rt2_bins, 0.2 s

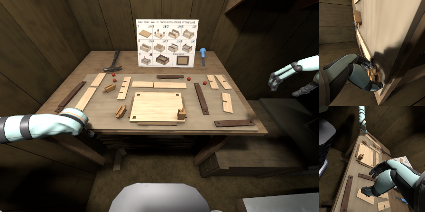R 385 -351 255, 0 0 -100, 46 89 0, 38, tips 13 14 105, 17 65 105, 3 65 105. L 414 408 29, -8 70 -71, -99 -12 0, 42, tips 12 -12 104, 18 -67 105, 3 -67 105. Base. Head 1 42. Camera 151 0 465, 64 1 -77, 1 -100 0

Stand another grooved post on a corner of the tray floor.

0 128 128 128 128 128 128 134 128 128 128 128 128 128 128 128 128 128 128 128 128 128 128 149 128 124 128 128 132 128 129 132 128 128 128 128 128 128
